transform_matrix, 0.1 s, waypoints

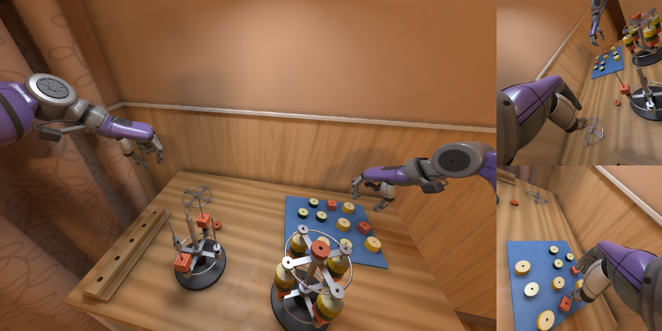R 486 -340 153, 0 0 -100, 86 51 0, 42, tips 15 19 124, 23 75 125, 6 75 125, -10 40 66. L 524 261 261, 13 -10 -99, -36 92 -14, 10, tips 15 -29 124, 15 -65 125, 7 -43 74, -10 -40 66. Base. Camera 115 0 533, 82 0 -57, 0 -100 0
right matrix: -0.514 0.858 0.000 0.486 0.858 0.514 0.000 -0.340 0.000 0.000 -1.000 0.153; gripper: 0.042; thumb: 0.015 0.019 0.124; index: 0.023 0.075 0.125; middle: 0.006 0.075 0.125; ring: -0.010 0.040 0.066
left matrix: -0.924 -0.360 0.131 0.524 -0.374 0.922 -0.098 0.261 -0.085 -0.140 -0.987 0.261; gripper: 0.010; thumb: 0.015 -0.029 0.124; index: 0.015 -0.065 0.125; middle: 0.007 -0.043 0.074; ring: -0.010 -0.040 0.066
base: 0.000 0.000 0.000

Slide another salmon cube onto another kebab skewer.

right matrix: -0.471 0.882 -0.001 0.486 0.882 0.471 -0.004 -0.370 -0.004 -0.003 -1.000 0.127; index: 0.023 0.074 0.125; middle: 0.006 0.074 0.125; ring: -0.010 0.041 0.065
left matrix: -0.924 -0.361 0.128 0.524 -0.374 0.922 -0.098 0.261 -0.082 -0.139 -0.987 0.261; thumb: 0.015 -0.029 0.125; middle: 0.006 -0.043 0.074
base: 0.000 0.000 0.001
